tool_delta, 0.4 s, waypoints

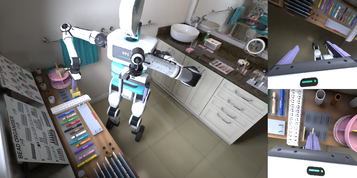R -403 898 904, -16 98 -13, -61 0 79, 2. L 53 607 588, 0 100 0, -92 0 39, 128. Base. Camera 961, 7 68 73, 99 -10 0

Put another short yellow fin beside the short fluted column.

R495574421509500455498 L500500500 B500500500
